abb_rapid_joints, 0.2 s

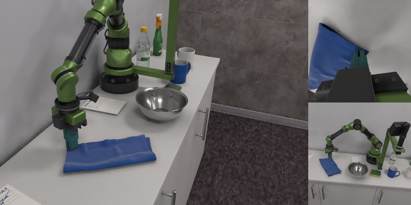R joints -22 44 -22 90 4 58 -6, 473 60 755, 0 0 -100, -27 -96 -1, 4. Camera 1123 525 1332, -83 -27 -48, -33 94 4
MoveAbsJ [-22.3,43.7,-21.7,90.1,4.3,58.2,-6.5], vmax, fine, tool0;
g_MoveTo 4.0;

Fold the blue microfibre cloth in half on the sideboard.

MoveAbsJ [-21.6,43.6,-21.6,90.9,4.6,57.3,-7.0], vmax, fine, tool0;
g_MoveTo 7.0;
